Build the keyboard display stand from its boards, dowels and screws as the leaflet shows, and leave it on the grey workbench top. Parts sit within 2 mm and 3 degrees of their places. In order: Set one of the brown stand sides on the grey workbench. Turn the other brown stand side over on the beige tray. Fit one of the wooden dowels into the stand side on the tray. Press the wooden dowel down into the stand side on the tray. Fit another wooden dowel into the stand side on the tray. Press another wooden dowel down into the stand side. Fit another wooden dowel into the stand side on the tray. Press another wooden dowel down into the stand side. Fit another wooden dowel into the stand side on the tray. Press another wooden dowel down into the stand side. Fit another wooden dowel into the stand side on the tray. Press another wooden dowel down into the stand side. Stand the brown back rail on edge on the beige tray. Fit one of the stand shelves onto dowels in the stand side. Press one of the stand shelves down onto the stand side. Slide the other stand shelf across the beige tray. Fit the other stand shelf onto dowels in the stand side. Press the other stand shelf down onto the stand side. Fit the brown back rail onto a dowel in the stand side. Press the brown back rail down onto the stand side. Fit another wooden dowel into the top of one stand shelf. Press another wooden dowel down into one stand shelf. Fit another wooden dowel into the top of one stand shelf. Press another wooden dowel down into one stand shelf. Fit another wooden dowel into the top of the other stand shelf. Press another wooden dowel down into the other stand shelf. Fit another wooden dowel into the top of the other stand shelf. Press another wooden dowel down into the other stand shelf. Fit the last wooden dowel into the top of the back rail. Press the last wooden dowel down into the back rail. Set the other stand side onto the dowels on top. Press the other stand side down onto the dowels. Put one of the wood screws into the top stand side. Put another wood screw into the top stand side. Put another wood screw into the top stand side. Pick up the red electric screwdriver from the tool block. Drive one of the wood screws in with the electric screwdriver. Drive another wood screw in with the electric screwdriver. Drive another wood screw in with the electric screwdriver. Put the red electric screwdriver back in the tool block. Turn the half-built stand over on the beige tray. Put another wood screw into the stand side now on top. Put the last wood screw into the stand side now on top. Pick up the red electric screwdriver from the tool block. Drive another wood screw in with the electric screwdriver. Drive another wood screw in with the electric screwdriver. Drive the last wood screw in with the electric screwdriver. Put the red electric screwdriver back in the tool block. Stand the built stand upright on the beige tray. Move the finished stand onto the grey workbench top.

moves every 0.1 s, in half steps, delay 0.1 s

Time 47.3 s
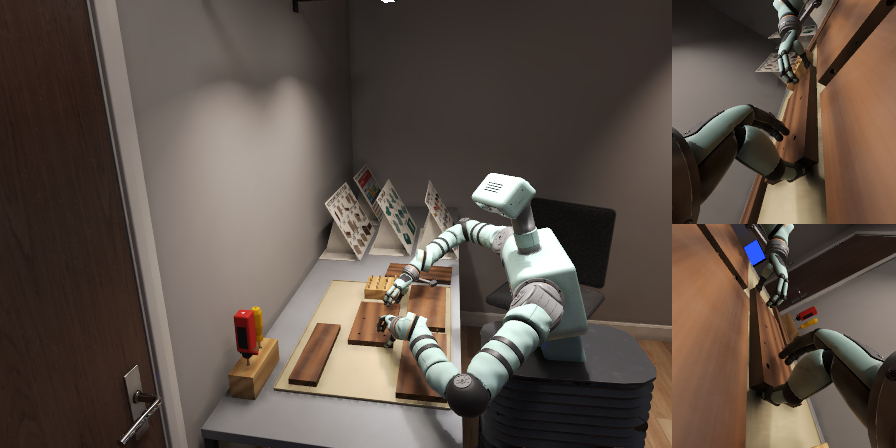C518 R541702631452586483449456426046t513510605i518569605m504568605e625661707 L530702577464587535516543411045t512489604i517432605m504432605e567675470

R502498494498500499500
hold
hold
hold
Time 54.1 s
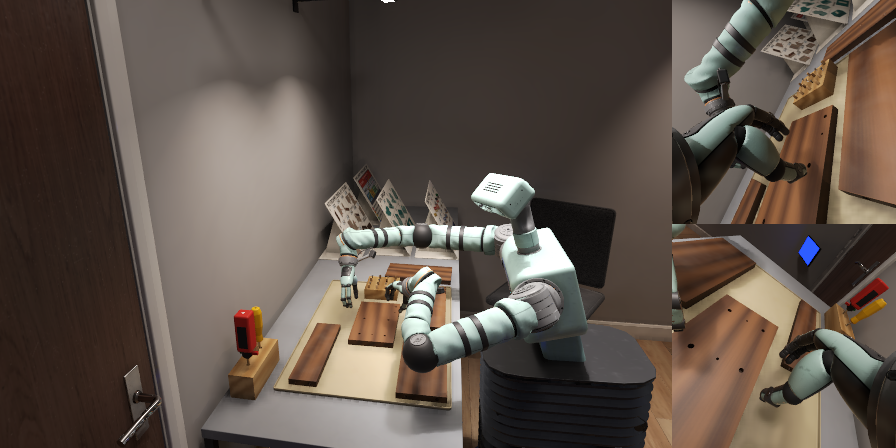C518 R506690613519598497464504407049t513508605i518571605m504570605e573651665 L542689606477593528547536420046t512490604i518432605m503432605e548669503

R492536506488488492500 L512522516518496503500
R503514503 L505506504
R507502504502500501500
L504498501500500500500
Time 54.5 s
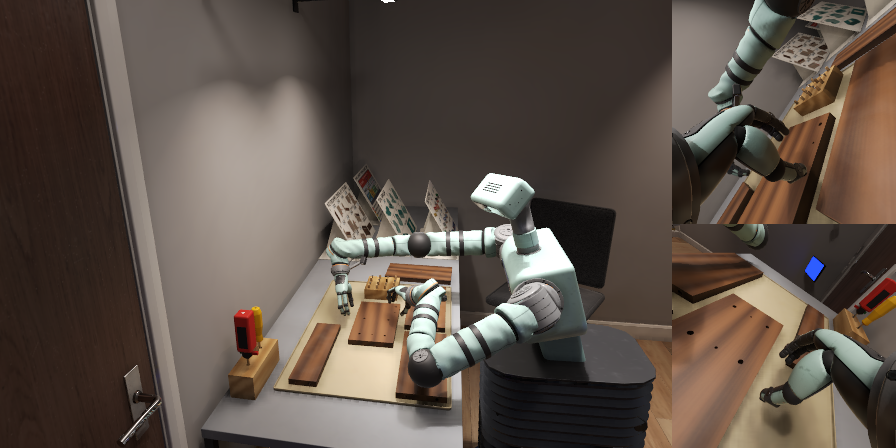C518 R504696613525597491473498404049t513508605i518571605m504570605e569655652 L544693610475589537549545425046t512490604i518432605m503432605e551680505

hold
hold
R504498499
L502498499
hold
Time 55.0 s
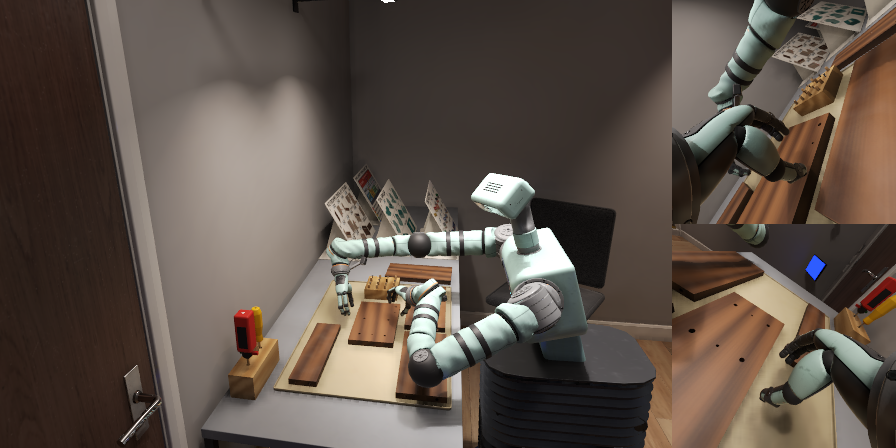C518 R504696614525597492473499404049t513508605i518571605m504570605e569655652 L544693610475589537549545425046t512490604i518432605m503432605e551681504

L502498499
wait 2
Le496492499
Le488470497
Le483450495
